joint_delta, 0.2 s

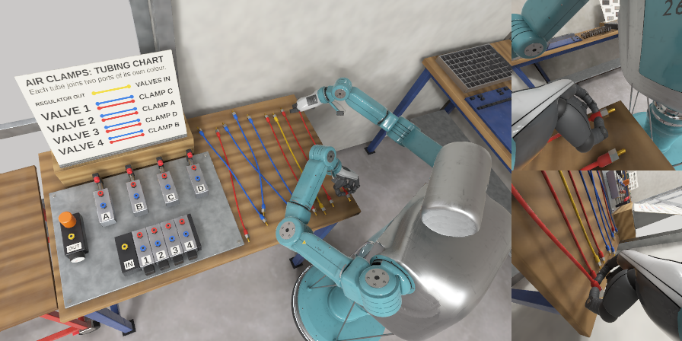R joints 68 29 -40 67 61 -60 -59, 710 -238 35, 44 -20 -87, 40 92 0, 1, tips 18 35 106, 20 58 108, 6 45 63. L joints 65 1 -63 86 92 -94 -24, 320 -77 32, -43 20 -88, 38 92 3, 1, tips 18 -35 105, 20 -58 107, 6 -45 63. Torso joints 236. Base. Camera 260 646 1125, 28 -43 -86, -70 -71 12

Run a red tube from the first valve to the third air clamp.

R514499528522499488589499t501507497i501492496m500500500 L539520524547510506478499t501492496i501508496m500500500
